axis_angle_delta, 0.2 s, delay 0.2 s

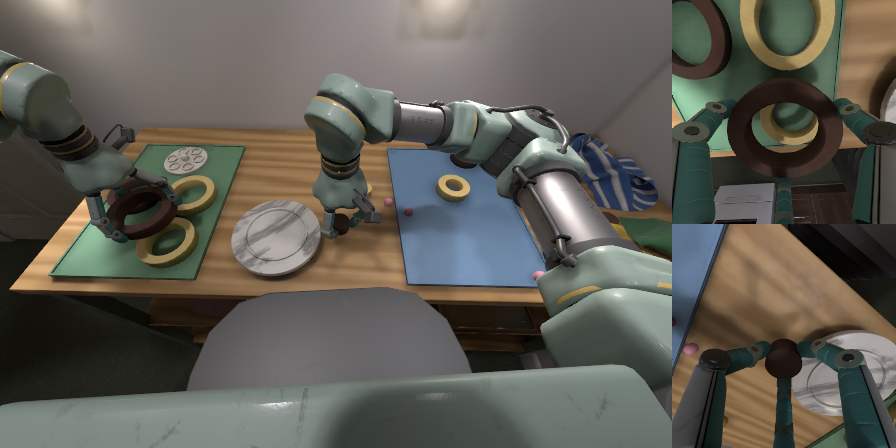R 398 -26 97, 0 -1 -100, -1 100 -1, 35, tips 0 -25 146, 22 12 146, -23 13 146. L 440 384 116, 0 1 -100, 35 -94 0, 118, tips 0 68 148, 57 -32 148, -58 -33 148. Base. Camera 99 -2 510, 58 -3 -81, -5 -100 0

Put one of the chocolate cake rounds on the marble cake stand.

right position: 1.2 11.1 0.2; rotation: 0.78 -0.62 -0.05 0.4; gripper: 2.0; thumb: 0.0 1.0 -0.4; index: -1.0 -0.6 -0.4; middle: 1.1 -0.8 -0.5
left position: 0.0 -0.3 0.1; rotation: -0.99 0.15 0.00 0.6; gripper: 10.2; thumb: 0.0 -1.5 0.1; index: -1.8 1.0 0.1; middle: 1.9 1.2 0.1
